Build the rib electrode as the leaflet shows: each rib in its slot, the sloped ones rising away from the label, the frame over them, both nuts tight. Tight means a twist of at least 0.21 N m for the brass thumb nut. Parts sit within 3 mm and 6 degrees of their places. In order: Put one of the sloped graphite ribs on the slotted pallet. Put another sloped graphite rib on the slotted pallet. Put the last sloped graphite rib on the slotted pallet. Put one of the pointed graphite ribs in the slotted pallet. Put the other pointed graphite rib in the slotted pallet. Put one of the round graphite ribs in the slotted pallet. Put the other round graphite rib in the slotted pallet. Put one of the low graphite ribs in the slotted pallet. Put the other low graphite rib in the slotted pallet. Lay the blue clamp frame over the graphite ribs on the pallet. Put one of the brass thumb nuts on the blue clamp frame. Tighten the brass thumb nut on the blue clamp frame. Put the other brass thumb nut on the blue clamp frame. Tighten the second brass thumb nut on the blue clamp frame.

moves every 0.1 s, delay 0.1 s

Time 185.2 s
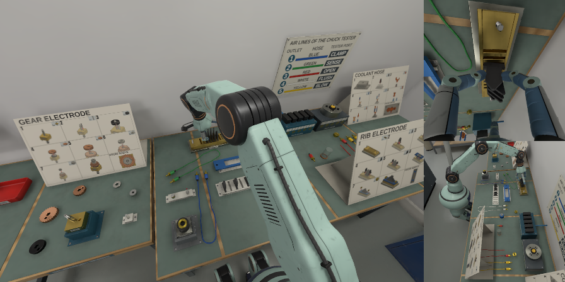C545 R492641399521596519512478597090t500475646i517512647m402557627e515548317

R500502501496501499500
R499503502494501498500
R499504503493500498500
R499505503494500498500
R499505502496500499500
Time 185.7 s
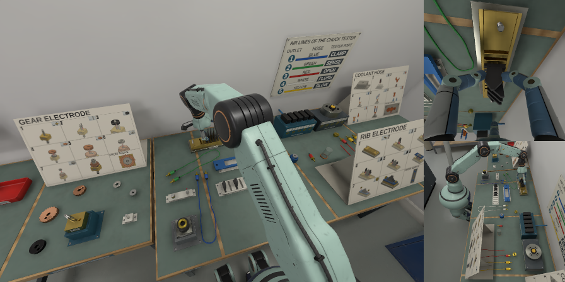C546 R492643400524597510512487598090t500475646i517512646m402557627e513556321

R500505501
R500505501
R500502500
hold
R500500500
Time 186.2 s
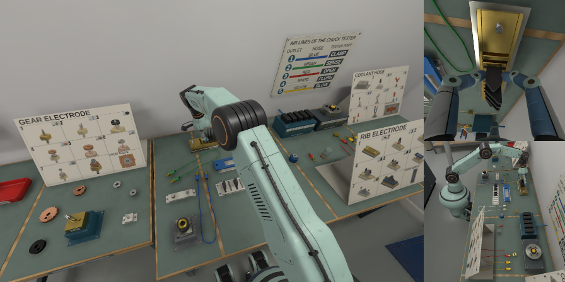C545 R492645401524597507512490599090t500476646i517513646m402557627e513558322

hold
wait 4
Rt500494500i503502499
Rt500495499
hold
Rt500497500i504502500
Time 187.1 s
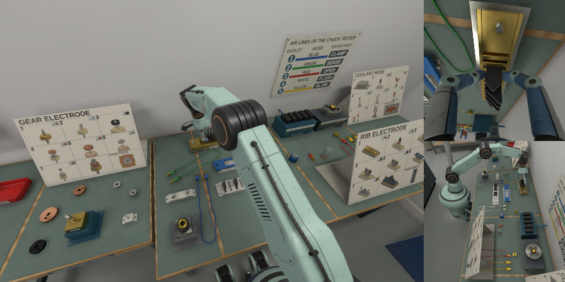C545 R492645401524597507512490599094t500472645i519514646m402557627e513558322

Rt500498501i505502501
Ri506502501
Rt500499501i505501501
hold
Ri503500500
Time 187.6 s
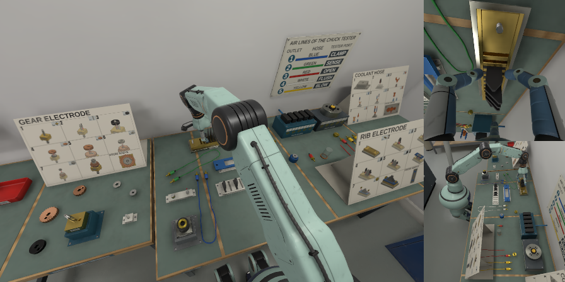C545 R492645401524597507512490599100t500469646i525516646m402557627e513558322

hold
Ri501500500
hold
R500499500
R500491500
R501481499
R502471497501500500500
R504467493503501501500
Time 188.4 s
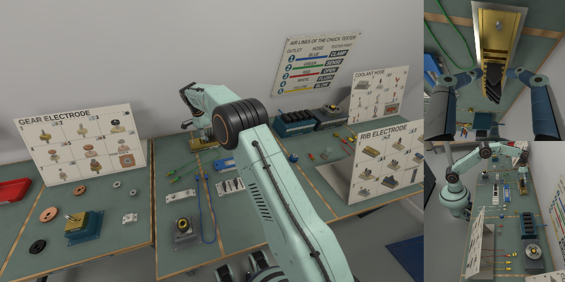C546 R492639400524597507512489599102t500468646i528516647m402557627e514554320

R509473483509501503500
R515482472515501505500
R520490462519502507500
R524497455520503508500
R526501451519502507500
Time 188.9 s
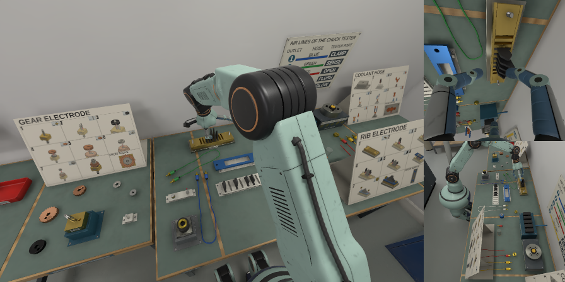C545 R500628388517593532517466592102t500468646i528516647m402557627e524525298

R525501450516502506500
R524502449506502504500
R525502452496503500500
R526501456487503496500
R526501456481503494500
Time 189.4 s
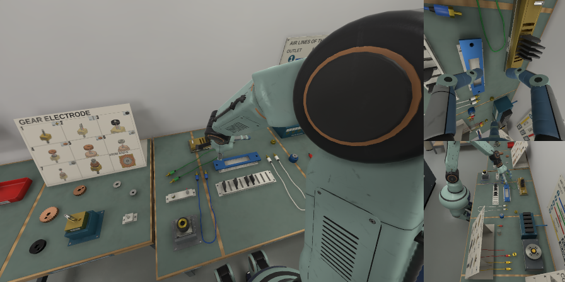C545 R513628361513589543523455586102t500468646i528516647m402557627e535512278

R524503457479503494500
R522507460479503495500
R518519467481503496500
R513530477485502496500
R507536487491501498500
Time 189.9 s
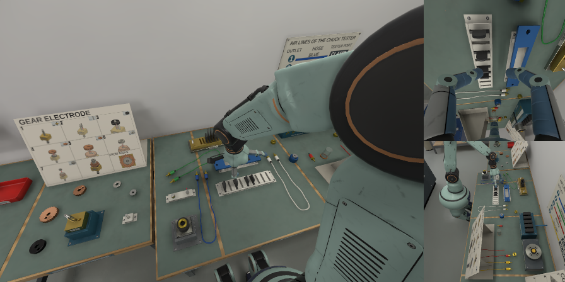C545 R525632341521597514525481595102t500468646i528516647m402557627e536511276

R502537495
R500530498
R500520500
R500510500
hold
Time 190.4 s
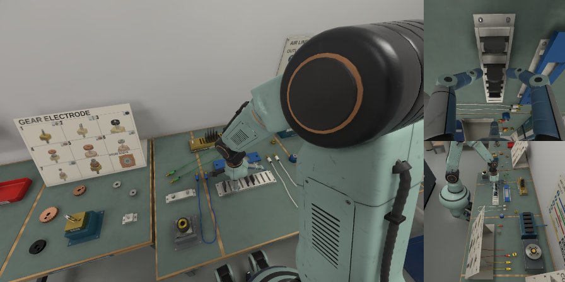C546 R527649337523597506525488596102t500468646i528516647m402557627e531517288

hold
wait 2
Rt500506500i497498501
hold
Rt500506500i496498500
Ri495497499
